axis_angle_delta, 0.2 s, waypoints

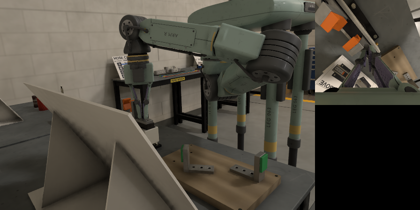R 568 -35 130, 0 0 -100, -80 60 0, 5. Base. Camera 934 523 315, -59 -77 -24, -78 62 -7

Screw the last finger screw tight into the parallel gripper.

rotation: 0.00 0.00 -1.00 25.1; gripper: 0.0
base: 0.0 0.0 0.0
